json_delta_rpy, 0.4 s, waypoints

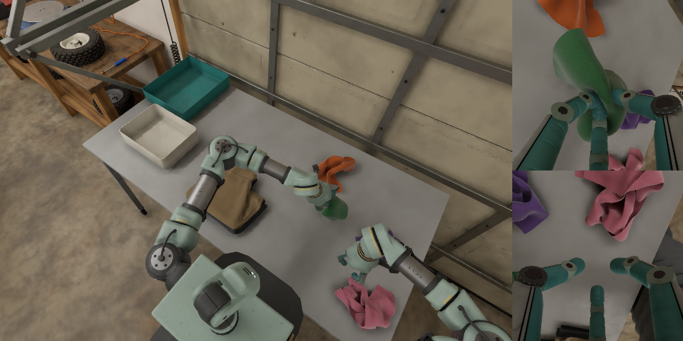R 401 -207 1000, 0 1 -100, -94 35 0, 35, tips 0 -26 147, 22 13 146, -22 12 146. L 583 -16 984, 47 -25 -85, 75 -40 53, 7, tips 0 26 145, 6 1 148, -2 2 147. Base. Camera 1 -114 1959, 45 33 -83, 59 -81 0

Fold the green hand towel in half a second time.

{"right": {"position": {"x": -0.1, "y": -0.1, "z": 0.0}, "rotation": {"roll": 0.0, "pitch": 0.0, "yaw": -0.1}, "thumb": {"thumb_x": 0.0, "thumb_y": 0.2, "thumb_z": 0.0}, "index": {"index_x": 0.2, "index_y": -0.2, "index_z": 0.5}, "middle": {"middle_x": -0.1, "middle_y": 0.1, "middle_z": 0.0}}, "left": {"position": {"x": 21.1, "y": 19.7, "z": -8.7}, "rotation": {"roll": -0.3, "pitch": -1.1, "yaw": 17.4}, "grip": 0.13, "thumb": {"thumb_x": 0.0, "thumb_y": -8.6, "thumb_z": -2.8}, "index": {"index_x": -20.4, "index_y": 6.9, "index_z": -12.6}, "middle": {"middle_x": 16.9, "middle_y": 6.7, "middle_z": -11.0}}, "base": {"forward": 0.1, "left": 0.0, "turn_left": 0.0}}
